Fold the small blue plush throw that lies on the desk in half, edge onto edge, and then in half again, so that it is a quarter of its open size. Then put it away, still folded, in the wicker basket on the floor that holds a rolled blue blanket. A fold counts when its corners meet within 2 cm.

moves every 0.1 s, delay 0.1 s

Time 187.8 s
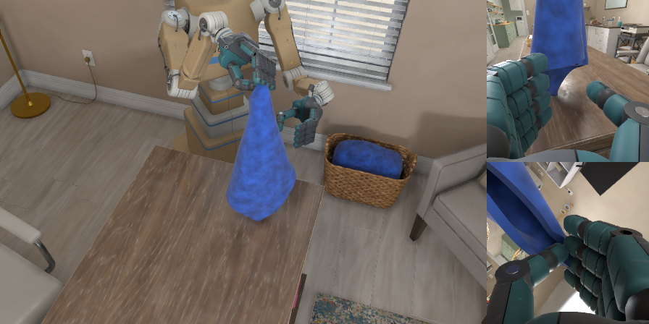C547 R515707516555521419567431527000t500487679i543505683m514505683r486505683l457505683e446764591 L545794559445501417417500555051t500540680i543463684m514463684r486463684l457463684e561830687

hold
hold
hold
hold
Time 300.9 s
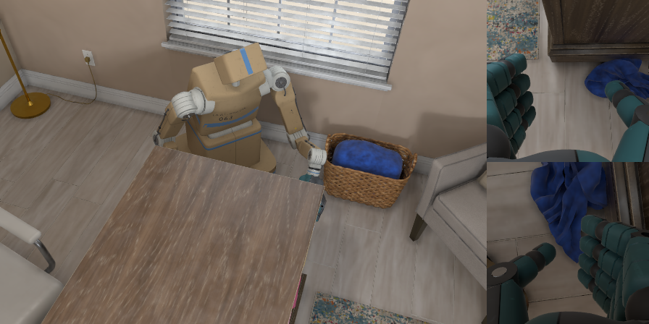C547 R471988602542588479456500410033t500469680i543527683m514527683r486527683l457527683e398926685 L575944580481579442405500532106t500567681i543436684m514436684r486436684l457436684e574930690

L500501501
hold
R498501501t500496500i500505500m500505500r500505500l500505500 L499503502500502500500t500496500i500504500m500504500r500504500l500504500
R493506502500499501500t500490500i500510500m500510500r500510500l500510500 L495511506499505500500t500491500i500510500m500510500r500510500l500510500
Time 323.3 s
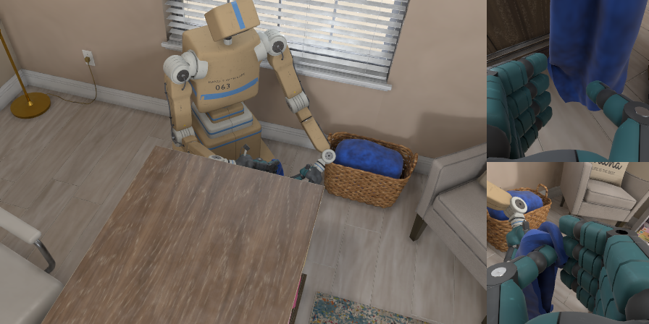C547 R535892599596526512519474405001t500472678i543499682m514499682r486499682l457499682e428893659 L567965622434547441434501575051t500540680i543463684m514463684r486463684l457463684e571886715

R500479500e502478498 L500479501e501476491
R500478501e502478498 L499477500e500476493
R499478501e502478498 L499477500e500476493
R499480500e501478498 L499480501e501475491
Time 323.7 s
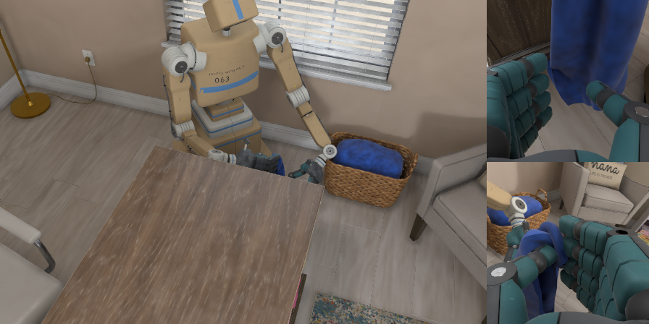C547 R535883599596526512519474405001t500472678i543499682m514499682r486499682l457499682e429884659 L567957622434547441434501575051t500540680i543463684m514463684r486463684l457463684e571876714

R499479500e501478498 L499479501e501475492
R499477500e501478498 L499477500e501475493
R499479501e501478498 L499478501e501475491
R499480501e502478498 L499479501e501474490
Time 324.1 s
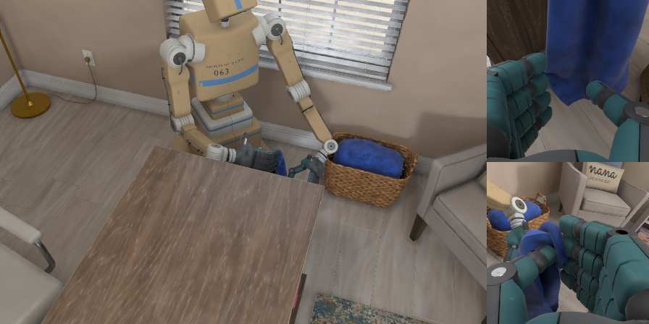C547 R535875599596526512519474405001t500472678i543499682m514499682r486499682l457499682e429874660 L567948622434547441434501575051t500540680i543463684m514463684r486463684l457463684e571866712

R499478501e501478497 L499477501e501475492
R499478500e501478497 L499477501e501475492
R499479500e501478497 L499478501e501474492
R499479501e501478497 L499478501e502474490
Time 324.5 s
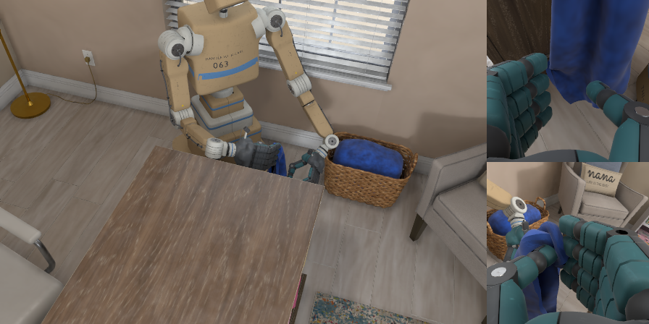C547 R535866599596526512519474405001t500472678i543499682m514499682r486499682l457499682e429865660 L567940622434547441434501575051t500540680i543463684m514463684r486463684l457463684e571856711

R499478501e502478497 L499478501e502474490
R499479501e501478497 L499479501e502474490
R499480501e501478497 L498479501e502474489
R499481500501500500500e501478497 L498479501e503472487
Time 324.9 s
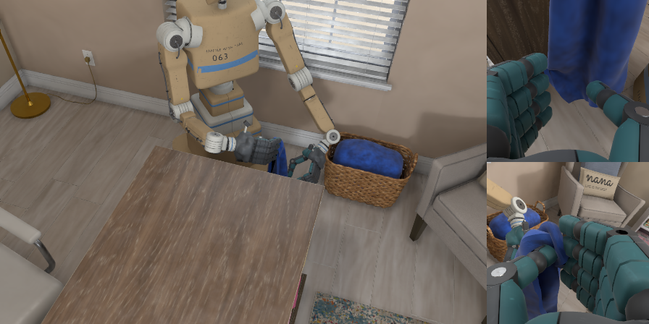C547 R535858600596526512519474405001t500472678i543499682m514499682r486499682l457499682e429856661 L567931622434547441434501575051t500540680i543463684m514463684r486463684l457463684e571845709

R499482500e501478497 L499481501501500500500e505467480
R499486501e501480498 L499484501e507466473
R499490501e501487498 L498488502e505475479
R499494501e501494497 L498492502e503487488
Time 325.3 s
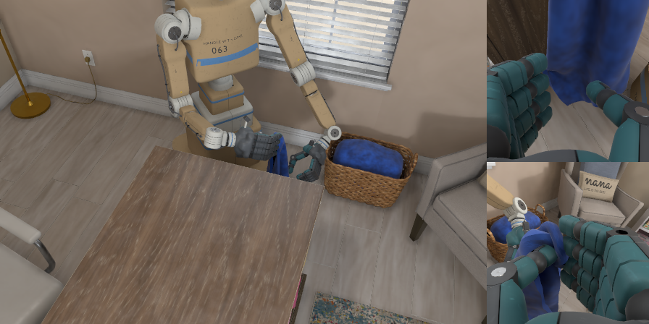C547 R535852600596526513519475405001t500472678i543499682m514499682r486499682l457499682e430848661 L567926622434547441434500575051t500540680i543463684m514463684r486463684l457463684e572833702

Le502495494
Le501498495
Le501499496
L498496501e501499497
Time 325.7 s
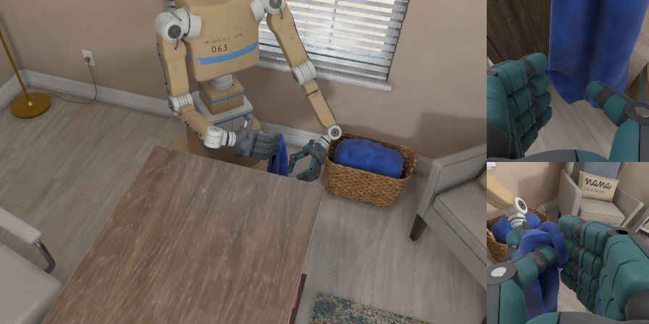C547 R535852600596526512519475405001t500472678i543499682m514499682r486499682l457499682e430847661 L567926622434547441434500575051t500540680i543463684m514463684r486463684l457463684e573832701

Le501499497
hold
hold
hold
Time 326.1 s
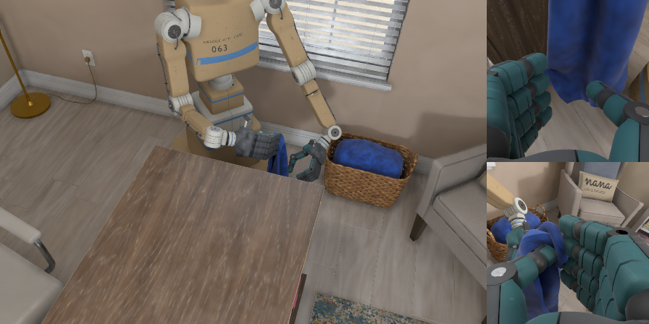C547 R535852600596526512519475405001t500472678i543499682m514499682r486499682l457499682e430847661 L567926622434547441434500575051t500540680i543463684m514463684r486463684l457463684e572832701

hold
hold
hold
hold
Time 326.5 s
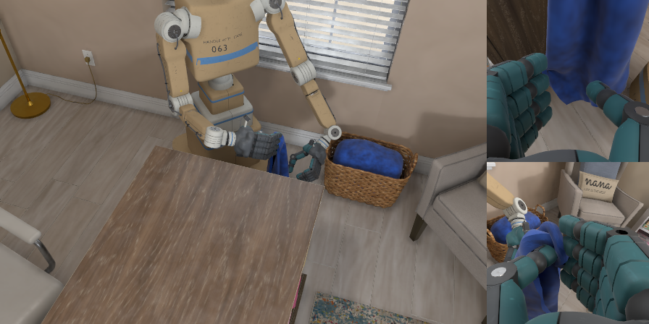C547 R535852600596526512519475405001t500472678i543499682m514499682r486499682l457499682e430847661 L567926622434547441434500575051t500540680i543463684m514463684r486463684l457463684e572832701

hold
hold
hold
hold
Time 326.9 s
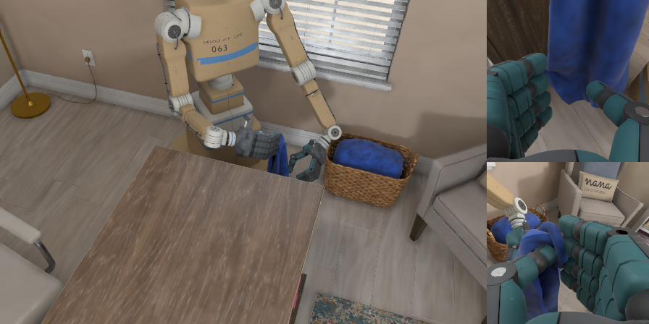C547 R535852600596526512519475405001t500472678i543499682m514499682r486499682l457499682e430847661 L567926622434547441434500575051t500540680i543463684m514463684r486463684l457463684e572832701

hold
hold
hold
hold
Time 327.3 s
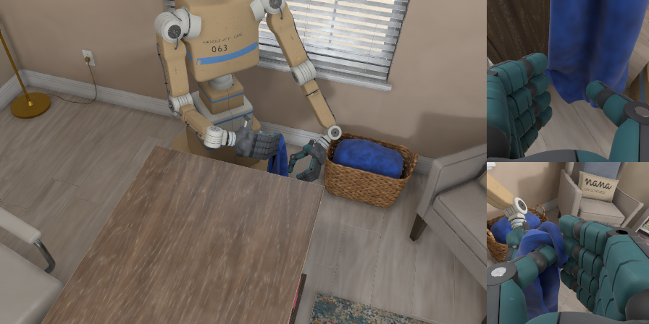C547 R535852600596526512519475405001t500472678i543499682m514499682r486499682l457499682e430847661 L567926622434547441434500575051t500540680i543463684m514463684r486463684l457463684e572832701

hold
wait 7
R498490499501501500500 L500490499500499500500
R498481497502502500500 L503483496499498501500
R498474496503502499500 L504478495498497501500
